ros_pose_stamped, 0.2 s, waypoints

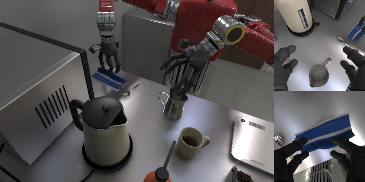R 586 -317 75, 4 2 -100, -46 -89 -3, 51, tips 18 -33 147, 18 34 146, -18 34 146, -18 -33 147. L 669 9 201, 39 -51 -77, -79 -61 1, 104, tips 18 60 147, 18 -60 147, -18 -60 147, -18 60 147. Camera 1174 105 609, -66 -30 -69, -45 89 4
right_pose: {position: {x: 0.5856, y: -0.3168, z: 0.0755}, orientation: {x: -0.971, y: 0.238, z: -0.015, w: 0.014}}
right_gripper: {position: 0.0509}
right_thumb: {thumb_x: 0.0184, thumb_y: -0.0333, thumb_z: 0.1467}
right_index: {index_x: 0.0184, index_y: 0.0337, index_z: 0.1463}
right_middle: {middle_x: -0.0184, middle_y: 0.0336, middle_z: 0.1463}
right_ring: {ring_x: -0.0184, ring_y: -0.0334, ring_z: 0.1467}
left_pose: {position: {x: 0.6695, y: 0.0092, z: 0.2013}, orientation: {x: 0.844, y: -0.413, z: 0.306, w: 0.153}}
left_gripper: {position: 0.1037}
left_thumb: {thumb_x: 0.0184, thumb_y: 0.0599, thumb_z: 0.1468}
left_index: {index_x: 0.0184, index_y: -0.0599, index_z: 0.1470}
left_middle: {middle_x: -0.0184, middle_y: -0.0600, middle_z: 0.1468}
left_ring: {ring_x: -0.0184, ring_y: 0.0597, ring_z: 0.1467}

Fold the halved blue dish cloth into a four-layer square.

right_pose: {position: {x: 0.5877, y: -0.3202, z: 0.0759}, orientation: {x: -0.987, y: 0.161, z: -0.009, w: 0.011}}
right_gripper: {position: 0.0507}
right_thumb: {thumb_x: 0.0184, thumb_y: -0.0334, thumb_z: 0.1467}
right_index: {index_x: 0.0184, index_y: 0.0333, index_z: 0.1462}
right_middle: {middle_x: -0.0184, middle_y: 0.0332, middle_z: 0.1463}
right_ring: {ring_x: -0.0184, ring_y: -0.0339, ring_z: 0.1468}
left_pose: {position: {x: 0.6695, y: 0.0090, z: 0.2011}, orientation: {x: 0.844, y: -0.414, z: 0.305, w: 0.153}}
left_gripper: {position: 0.1041}
left_thumb: {thumb_x: 0.0184, thumb_y: 0.0600, thumb_z: 0.1468}
left_index: {index_x: 0.0184, index_y: -0.0602, index_z: 0.1469}
left_middle: {middle_x: -0.0184, middle_y: -0.0603, middle_z: 0.1468}
left_ring: {ring_x: -0.0184, ring_y: 0.0595, ring_z: 0.1465}
